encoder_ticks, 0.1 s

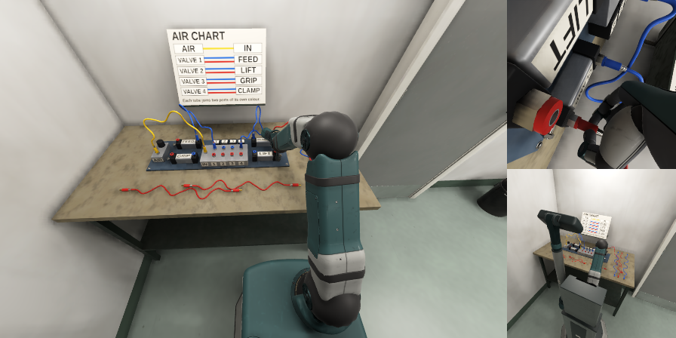R joints -7 34 104 -27 -72, 751 57 925, 74 -49 -46, 55 83 1, 0, tips 17 36 105, 18 58 108, 6 45 62. Torso joints 524. Base. Head 0 49. Camera 16 173 1473, 66 -1 -75, -1 -100 0
1969,2430,3232,1746,1227,0,17,36,105,18,58,108,6,45,62,524,0,0,2048,2043,2601

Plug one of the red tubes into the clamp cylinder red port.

1969,2424,3233,1757,1224,0,21,56,93,23,36,93,6,45,62,523,0,0,2048,2043,2601
